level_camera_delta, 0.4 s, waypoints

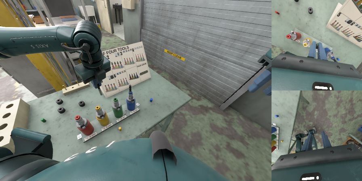R 391 210 209, 1 100 0, 95 -1 -32, 31. L -169 282 310, -22 95 20, 65 0 76, 8. Base. Head 12 46. Camera 1314, 0 72 70, 100 0 0

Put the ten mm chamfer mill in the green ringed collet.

R500500500 L557500497500492500492 B500500500 E500500
